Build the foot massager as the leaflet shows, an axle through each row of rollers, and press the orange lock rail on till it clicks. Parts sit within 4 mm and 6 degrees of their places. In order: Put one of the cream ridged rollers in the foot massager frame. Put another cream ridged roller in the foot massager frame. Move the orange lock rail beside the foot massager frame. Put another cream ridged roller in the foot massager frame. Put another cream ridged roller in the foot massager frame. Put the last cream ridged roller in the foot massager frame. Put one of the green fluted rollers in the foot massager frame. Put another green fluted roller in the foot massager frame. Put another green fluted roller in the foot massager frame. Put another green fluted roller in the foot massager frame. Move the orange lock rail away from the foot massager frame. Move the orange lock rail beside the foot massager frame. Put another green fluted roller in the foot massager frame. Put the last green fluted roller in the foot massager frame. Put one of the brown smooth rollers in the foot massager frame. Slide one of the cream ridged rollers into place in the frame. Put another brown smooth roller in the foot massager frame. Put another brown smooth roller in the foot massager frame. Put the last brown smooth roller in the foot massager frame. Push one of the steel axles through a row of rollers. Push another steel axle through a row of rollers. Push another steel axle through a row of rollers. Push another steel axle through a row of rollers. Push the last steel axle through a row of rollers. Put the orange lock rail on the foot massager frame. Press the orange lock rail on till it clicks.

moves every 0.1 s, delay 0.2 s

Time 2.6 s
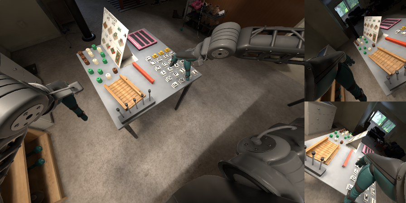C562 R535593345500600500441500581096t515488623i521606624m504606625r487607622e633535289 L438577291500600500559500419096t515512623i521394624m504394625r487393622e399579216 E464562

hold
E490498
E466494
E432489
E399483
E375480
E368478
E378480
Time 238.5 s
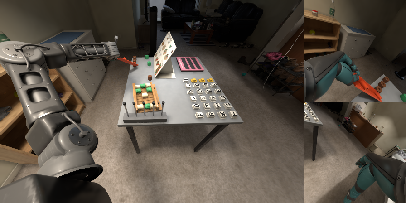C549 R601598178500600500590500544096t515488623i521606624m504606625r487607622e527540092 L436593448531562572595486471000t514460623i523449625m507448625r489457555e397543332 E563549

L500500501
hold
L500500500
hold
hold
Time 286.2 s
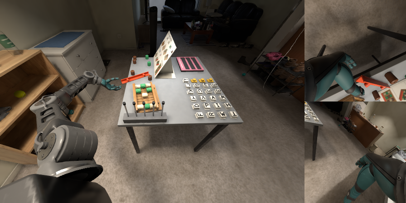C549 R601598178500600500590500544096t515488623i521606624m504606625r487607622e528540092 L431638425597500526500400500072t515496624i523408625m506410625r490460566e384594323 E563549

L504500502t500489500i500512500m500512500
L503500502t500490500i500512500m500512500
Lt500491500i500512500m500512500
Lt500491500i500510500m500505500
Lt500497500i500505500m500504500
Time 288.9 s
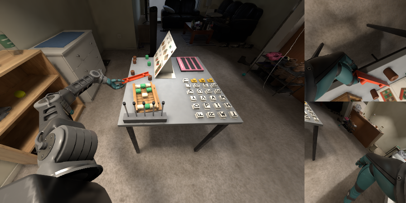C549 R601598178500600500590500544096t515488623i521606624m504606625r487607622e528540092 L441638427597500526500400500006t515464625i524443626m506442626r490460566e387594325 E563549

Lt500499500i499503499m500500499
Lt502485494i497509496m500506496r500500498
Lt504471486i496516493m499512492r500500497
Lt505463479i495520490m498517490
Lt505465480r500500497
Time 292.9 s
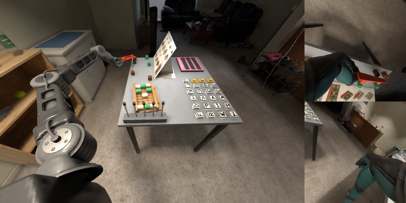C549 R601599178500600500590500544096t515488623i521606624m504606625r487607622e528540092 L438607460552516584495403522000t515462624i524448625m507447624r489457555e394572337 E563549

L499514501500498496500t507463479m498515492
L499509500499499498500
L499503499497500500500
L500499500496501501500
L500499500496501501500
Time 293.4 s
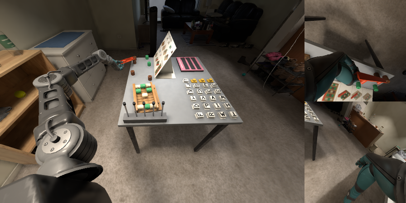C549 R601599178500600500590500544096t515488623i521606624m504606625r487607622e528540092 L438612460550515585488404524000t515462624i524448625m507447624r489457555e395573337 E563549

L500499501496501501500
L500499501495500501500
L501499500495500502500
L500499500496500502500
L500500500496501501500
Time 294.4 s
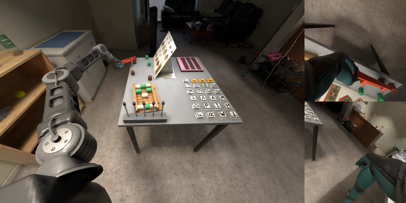C549 R601599178500600500590500544096t515488623i521606624m504606625r487607622e528540092 L438612460551531580493408539000t516461624i524448626m508446625r489457555e401572342 E563549

L498497490497502500500m497517490
L498496486497502500500
L498497483498502499500
L498497483498502499500
L497498484498501499500
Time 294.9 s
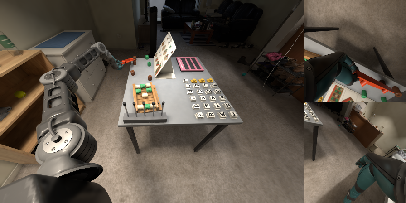C549 R601599178500600500590500544096t515488623i521606624m504606625r487607622e528540092 L437611454553536577495411545000t515461623i524447626m507446625r489457555e398571340 E563549

L498497487498501499500
L499498492
L500499497499501500500
hold
hold
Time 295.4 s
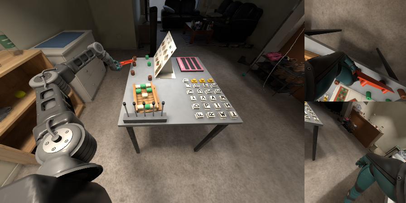C549 R601599178500600500590500544096t515488623i521606624m504606625r487607622e528540092 L436610449554537576494412547000t515461623i524447626m506446625r489457555e394571336 E563549

L499501495500501499500
L498501489500502499500
L497500484499503499500e487504489
L497499482499503499500
L496499483499503498500
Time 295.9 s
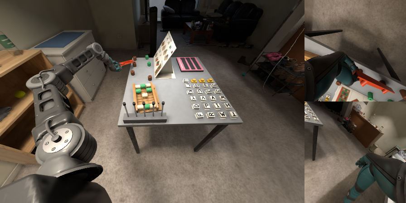C549 R600599178500600500590500544096t515488623i521606624m504606625r487607622e528540092 L436610446556537574495412547000t515461623i524447626m506446625r489457555e392571335 E563549

L496500483499503498500
L496500483499503499500
L496500482500503499500
L497500482500503499500
L497501482500503499500
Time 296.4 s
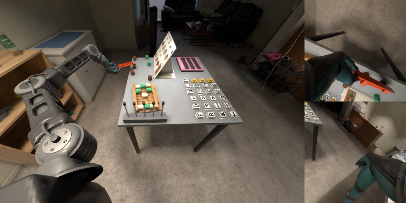C549 R601599178500600500590500544096t515488623i521606624m504606625r487607622e528540092 L434610437560537571495413549000t515461623i524447626m506446625r489457555e386572329 E563549

L498501482500503499500
L497501482500503499500
L497501484501502498500
L497501487502501498500
L499502492505500497500
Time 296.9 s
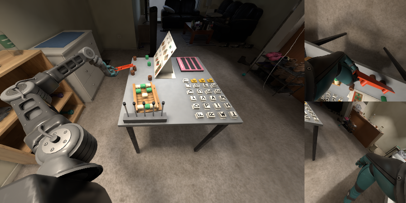C549 R601599178500600500590500544096t515488623i521606624m504606625r487607622e528540092 L433610428564535568496413549000t515461623i524447626m506446625r489457555e379573321 E563549

L500502496506499497500
L500501499507499497500
L500501500507499497500
L500501500508498496500
L500501500508498496500
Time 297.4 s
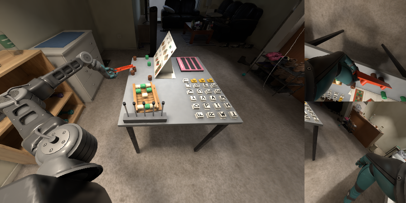C549 R601599178500600500590500544096t515488623i521606624m504606625r487607622e528540092 L432610425565526572491409541000t516461623i524447626m506447625r489457555e375575315 E563549

L501497500507499498500
L502492502507500501500
L504484506506501505500
L506480512504501508500e505490511
L509484524503499508500t506465481
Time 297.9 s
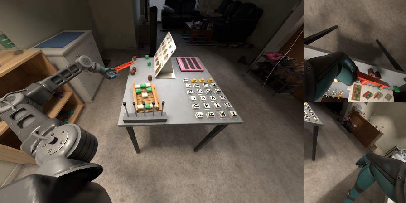C549 R601599178500600500590500544096t515488623i521606624m504606625r487607622e528540092 L433608425564515575488405529000t516461623i524447626m506447625r489457555e373578311 E563549

L511492536504496506500
L512498542505494504500
L512501543505494503500
L511504542505493503500
L509506541504493502500
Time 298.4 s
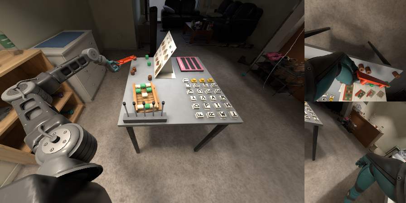C549 R601598178500600500590500544096t515488623i521606624m504606625r487607622e528540092 L438603441559516579497402522000t516461624i524447626m506447625r489457555e380573321 E563549

L507508538503493501500
L506510536503492500500
L506511534503492499500
L507512532503492498500
L506511529502493498500
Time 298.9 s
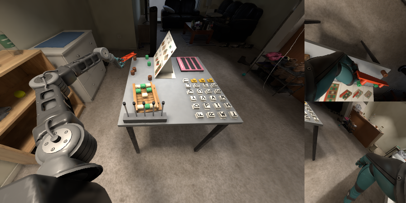C549 R601598178500600500590500544096t515488623i521606624m504606625r487607622e528540092 L442606461549513586497401516000t516461624i524447626m506447625r489457555e393572336 E563549

L505511525502494499500
L504509520501495499500
L503506514501496499500
L501502508
hold
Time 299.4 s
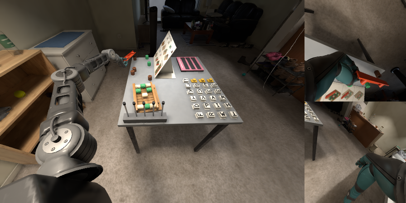C549 R601598178500600500590500544096t515488623i521606624m504606625r487607622e528540092 L445612474540509591493401513000t516461624i524447626m506447625r489457555e408573346 E563549

hold
hold
L501505500498499500500
L502509500496498500500
L503509500495498499500
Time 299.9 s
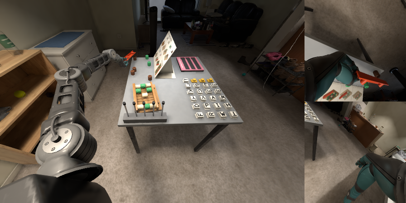C549 R601598178500600500590500544096t515488623i521606624m504606625r487607622e528540092 L445612475539510592493401514000t516461624i524447626m506447625r489457555e410573346 E563549

L502506500496499499500
L501502500496500500500
L500500500496500501500
L500499500495500501500
L500499500495500501500
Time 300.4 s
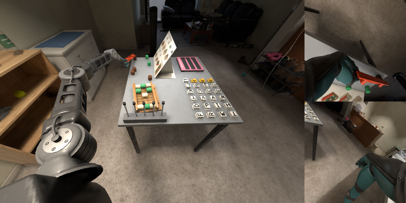C549 R600598178500600500590500544096t515488623i521606624m504606625r487607622e528540092 L446615475538516591492403521000t516461624i524447626m506447625r489457555e413573348 E563549

L501498501496500501500
L500499501496500501500
L500499501496500501500
L500499500496500500500
L499499500495500500500
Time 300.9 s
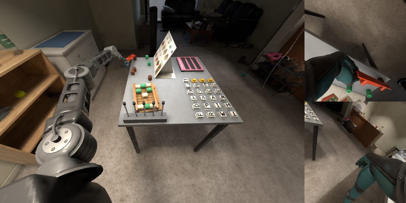C549 R601598178500600500590500544096t515488623i521606624m504606625r487607622e528540092 L446615475537524590494404529000t516461624i524447626m506447625r489457555e418573350 E563549

L499499499495500501500
L498498495496501500500
L496497491497502499500t504465481m498516491
L493496488497503499500
L494496488497503499500
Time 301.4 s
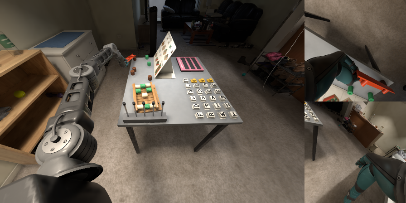C549 R601598178500600500590500544096t515488623i521606624m504606625r487607622e527540092 L445615473538531587494407536000t516461624i524447626m506447625r489457555e422572351 E563549

L495496488498503499500
L495496488498503499500m497517489
L494495488498503498500
L495495490498502498500
L497497494498501499500
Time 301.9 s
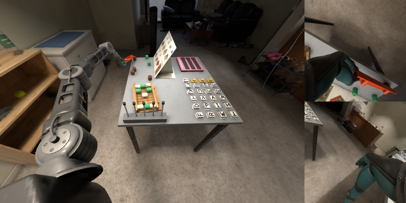C549 R601598178500600500590500544096t515488623i521606624m504606625r487607622e528540092 L442613467543534584495408540000t515461623i524447626m506447625r489457555e413572348 E563549

L500499497499501500500m500516490
hold
hold
L500497500501500500500
L500494500503500500500
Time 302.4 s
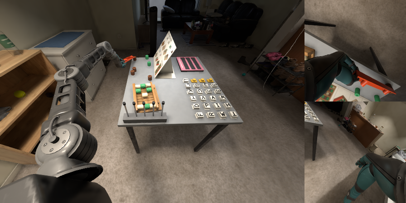C549 R601598178500600500590500544096t515488623i521606624m504606625r487607622e528540092 L441612465545535582494409541000t515461623i524447626m505447625r489457555e410572347 E563549

L501496500506500499500
L501500499508499499500
L501502499509499499500
L501502499509499499500
L501502499509500499500
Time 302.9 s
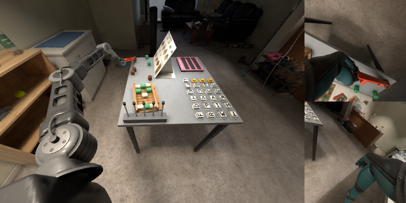C549 R601598178500600500590500544096t515488623i521606624m504606625r487607622e528540092 L442610465544527585493406533000t515462624i524447626m505447624r489457555e406572344 E563549

Re500499500 L502502499509500499500e487494491
Re500500500 L503501502509499500500e492485495
L504501505509498500500e500480500
L505500509506497500500e507481503
L506500510503497501500e513484507
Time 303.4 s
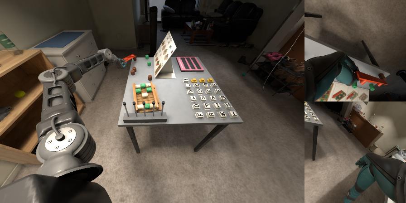C549 R601598178500600500590500544096t515488623i521606624m504606625r487607622e528540092 L443611465543513589492402518000t515462624i524447626m505447624r489457555e399570341 E563549

L507500511502497501500e516487509
L507501511501497501500m500515492e517489509
L506500511501497501500e518490509
L506502511501497501500e518494509
L504503507e512498506
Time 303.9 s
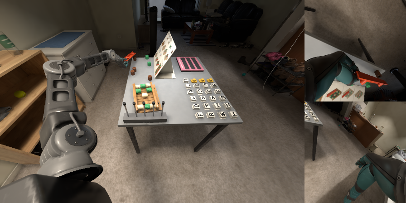C549 R601598178500600500590500544096t515488623i521606624m504606625r487607622e528540092 L446611471538509592492401513000t515461624i524447626m506447625r489457555e408562345 E563549

hold
L500500500
hold
hold
L497500500500499500500 B500500499
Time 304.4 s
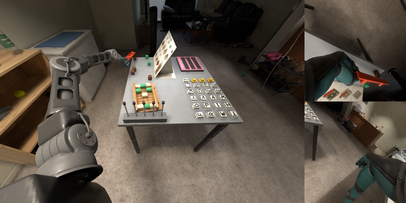C549 R602596177500600500589500546096t515488623i521606624m504606625r487607622e531538089 L443608468534509594492401512000t515461624i524447626m506447625r489457555e409558340 E563549

L492500499 B500500496
L486500499500498500500 B500500493
L482500499501498500500 B500500490
L477500498501497500500 B500500488
L473500496500497500500 B500500485
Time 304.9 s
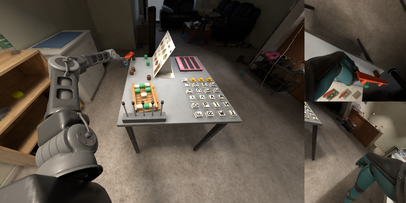C548 R603600183500600500589500545096t515488623i521606624m504606625r487607622e532542096 L441613475533509594492401512000t515461624i524447626m506447625r489457555e409562347 E563549

L468499496500496500500 B500500483
L465499495500496500500 B500500480
L462500494500496501500 B500500479
L460500493500495500500 B500500477
L458500492500495500500 B500500477
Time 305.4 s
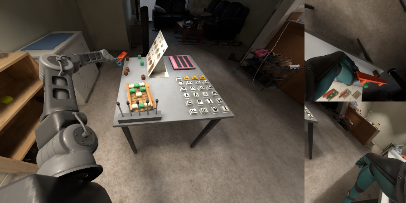C549 R602598179500600500589500545096t515488623i521606624m504606625r487607622e530540092 L425610469527509596491401512000t515461624i524447626m506447625r489457555e403557340 E563549

L457500491500495500500 B500500476
L457500490500495500500 B500500476
L458500490500495500500 B500500475
L458499489501495500500 B500500476
L460500489501495501500 B500500477
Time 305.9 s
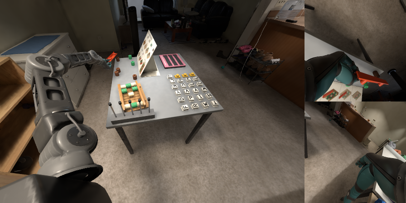C549 R602596176500600500590500543096t515488623i521606624m504606625r487607622e529538091 L409609466521509597490401511000t515461624i524447626m506447625r489457555e400553336 E563549

L462500489500495501500 B500500479
L466500490500496500500 B500500480
L469499490500497500500 B500500482
L474500491500497500500 B500500484
L478499492500497500500 B500500486
